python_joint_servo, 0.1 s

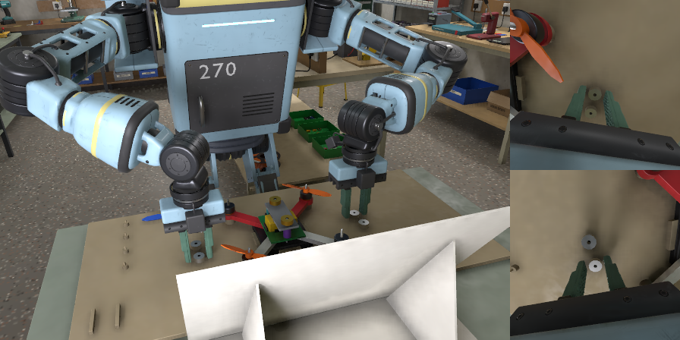R joints 105 36 -109 98 -98 68 -116, 479 -180 27, 0 0 -100, -1 100 0, 31. L joints 87 40 -87 107 69 -83 68, 439 170 28, 0 0 -100, -1 100 0, 31. Torso joints 454. Base. Camera 1126 -220 525, -87 21 -45, 26 96 -4
right.servo_j([1.828, 0.628, -1.905, 1.712, -1.714, 1.193, -2.022])
right.gripper.move(0.031)
left.servo_j([1.519, 0.693, -1.526, 1.867, 1.200, -1.456, 1.195])
left.gripper.move(0.031)
torso.move(0.454)
base.move(0.000, 0.000, 0.000)

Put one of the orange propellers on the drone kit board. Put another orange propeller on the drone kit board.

right.servo_j([1.876, 0.647, -1.878, 1.748, -1.676, 1.243, -2.001])
left.servo_j([1.558, 0.705, -1.497, 1.916, 1.245, -1.508, 1.187])
